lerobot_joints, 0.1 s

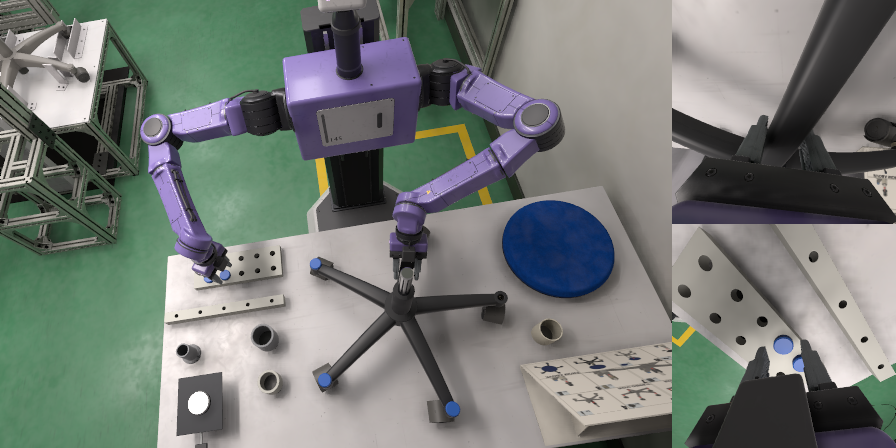R joints 123 101 45 116 -72 -97 -13, 375 -460 67, 1 1 -100, 87 -50 0, 46. L joints 112 33 56 121 -100 -65 105, 485 70 114, 47 -10 -88, 20 98 -1, 44. Torso joints 655. Base. Camera 862 -68 1211, -45 -3 -89, 13 99 -9
{"right_j1.pos": 122.7, "right_j2.pos": 101.4, "right_j3.pos": 44.8, "right_j4.pos": 115.8, "right_j5.pos": -71.8, "right_j6.pos": -96.6, "right_j7.pos": -13.2, "right_grip.pos": 49, "left_j1.pos": 111.9, "left_j2.pos": 32.6, "left_j3.pos": 55.6, "left_j4.pos": 121.0, "left_j5.pos": -99.7, "left_j6.pos": -65.2, "left_j7.pos": 105.2, "left_grip.pos": 47, "t1.pos": 655.2, "forward.pos": 0.0, "left.pos": 0.0, "turn_left.pos": 0.0}

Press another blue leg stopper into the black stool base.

{"right_j1.pos": 122.3, "right_j2.pos": 102.1, "right_j3.pos": 44.7, "right_j4.pos": 116.0, "right_j5.pos": -72.5, "right_j6.pos": -96.7, "right_j7.pos": -13.2, "right_grip.pos": 49, "left_j1.pos": 112.7, "left_j2.pos": 21.9, "left_j3.pos": 56.3, "left_j4.pos": 117.2, "left_j5.pos": -92.8, "left_j6.pos": -74.4, "left_j7.pos": 126.8, "left_grip.pos": 33, "t1.pos": 655.2, "forward.pos": 0.1, "left.pos": 0.0, "turn_left.pos": 0.0}
